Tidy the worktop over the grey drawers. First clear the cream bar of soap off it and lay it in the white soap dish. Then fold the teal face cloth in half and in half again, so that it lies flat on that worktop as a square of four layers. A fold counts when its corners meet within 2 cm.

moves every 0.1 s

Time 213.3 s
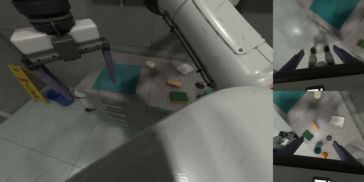C552 R576553351500600500586500551128e513501313 L463559297500600500586500551128e407496247

hold
hold
R502501499499499499500
R505501498497497498500
R508502496496495496500
R512503494494493495500
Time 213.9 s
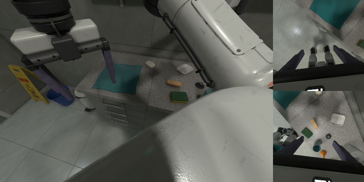C552 R579554350504600495583499556128e513502314 L463559297500600500586500551128e407496247

R515502493492492493500e502511507
R518502491490490492500e502515509
R521502490487488491500e502516509
R524500489485486490500e504516510
R527497487482485490500e504519510
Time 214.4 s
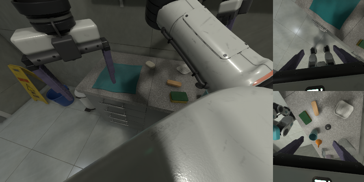C552 R590554344524594475568502573128e515510319 L463559297500600500586500551128e407496247

R528494487479484490500e506521511
R530490487476483490500e507523511
R530485488474482490500e507527511
R530480489470482490500e507529510
R529475491466483491500e510529510
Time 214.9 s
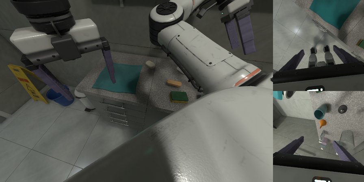C552 R607546338553566446544534583128e519523325 L463559297500600500586500551128e407495247

R527470495463485491500e511532509
R524465500460486492500e512535508
R518461506456488493500e514536507
R512458513453492493500e515539503
R505457521451496492500e518538503
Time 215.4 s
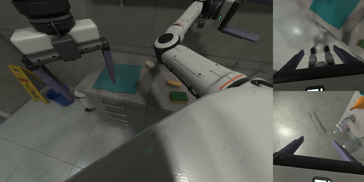C552 R617525341572502430537584540128e526542329 L463559297500600500586500551128e407496247

R496456530449500491500e520540500
R486457539446505488500e521542497
R474461549444511484500e524543494
R460469560444516479500e527545490
R444481568446521472500
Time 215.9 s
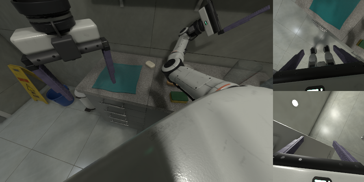C552 R602505368546420461557560444128e539564327 L463559297500600500586500551128e407496247

R428497573450524464500
R415515573457524457500
R402531567466521452500
R389542554476515447500
R380545536487506446500
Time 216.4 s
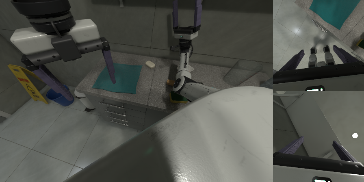C552 R549519402458411518534466412128e555581318 L463559297500600500586500551128e407496247

R384542516496498449500e513494504
R395538500500492454500e507487510
R410537490502488457500e505481512
R426540485503487459500
R442544484503488461500
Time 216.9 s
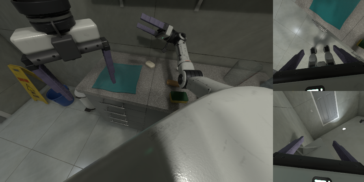C552 R499542400404472504512450414128e560574323 L463559297500600500586500551128e407496247

R458548486502491462500
R473549489501493463500
R486546492500495465500
R497543497499498467500
R506539501498501469500
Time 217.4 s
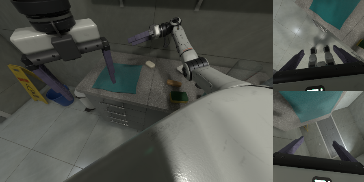C552 R489568396407537494485450415128e562563328 L463559297500600500586500551128e407496247

R513534505498504471500e507481507
R518530507498505473500e509480505
R521526508499507475500e508484504
R523523510499508478500e506487502
R525519510500509480500e506488503
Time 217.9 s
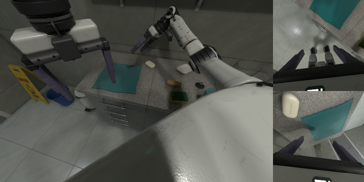C552 R500584401435576503453463420128e566555330 L463559297500600500586500551128e407496247

R527517510501509481500e507488503
R528514510501509482500e506488502
R528512510501509484500e505491501
R526510509501508486500e505490501
R525509508502507487500
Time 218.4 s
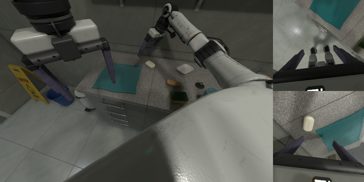C552 R516591406463592513431483429128e569549331 L463559297500600500586500551128e407496247

R524507507502507488500
R521505506502506490500
R518504506501505492500e503493500
R516503505501504493500e503493500
R513502504501504495500e503495500
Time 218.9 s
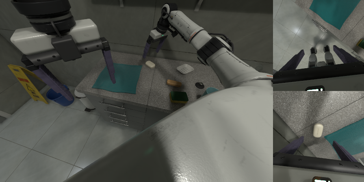C552 R526593410480596519423497437128e571546331 L463559297500600500586500551128e407496247

R510502502501503496500
R506501501
R502500501500501499500
hold
R500500500
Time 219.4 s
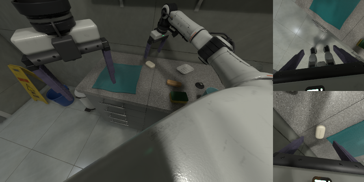C552 R529594410484597520421500439128e572545331 L463559297500600500586500551128e407496247

hold
hold
R498510499500499500460
R498521498500499500460
R497529499500499500460
R497533499501499500460
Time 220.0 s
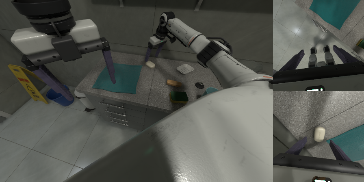C552 R527604410484597520422500438089e572548330 L463559297500600500586500551128e407496247

R497533499500499500475
R498530500500500500500
R498524500
R499517501
R500508501
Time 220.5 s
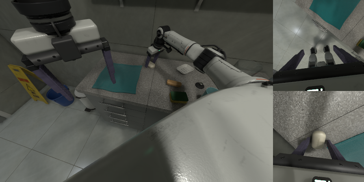C552 R526617410484597520422500437075e571554329 L463559297500600500586500551128e407496247

R500502500
hold
hold
R500500500500500500475
hold
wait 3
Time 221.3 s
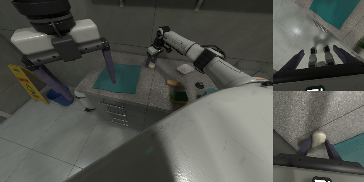C552 R526617410484597520422500437056e571555329 L463559297500600500586500551128e407496247

hold
R501499500
R504491497
R509482494500499500494
R521477491499493499500
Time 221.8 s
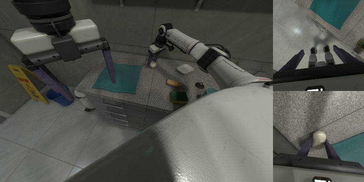C552 R529612408484597520423500436055e575553329 L463559297500600500586500551128e407496247

R533478488498485499500
R539481486498478498500
R541486486497474497500
R540489488497473497500
R539492489498473496500
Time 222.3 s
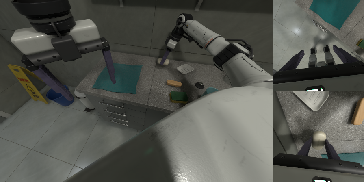C552 R551604401482598508459500409054e587548325 L463559297500600500586500551128e407496247

R539493489498472496500
R539494489499472496500
R538496490499472495500
R538498491500472495500
R538499492500472496500
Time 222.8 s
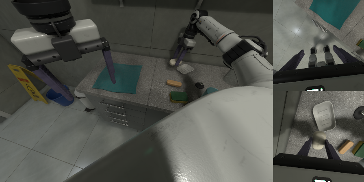C552 R573602396488599499512500401054e592544323 L463559297500600500586500551128e407496247

R539500492501473496500
R538502493501474496500
R536505494501477496500
R529508498501484497500
R520510500501491498500
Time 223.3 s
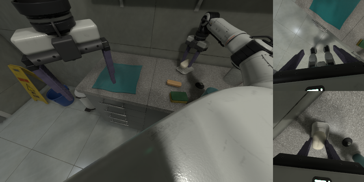C552 R591604393495600497550500413054e597543320 L463559297500600500586500551128e407496247

R511507501500496499500
hold
hold
hold
hold
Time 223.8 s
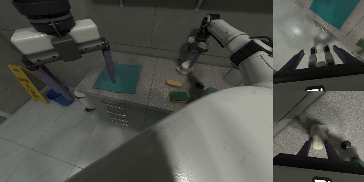C552 R593606393496600497552500414054e597543320 L463559297500600500586500551128e407496247

R501509499
R502517499
R502517500
R501513500
R500507499
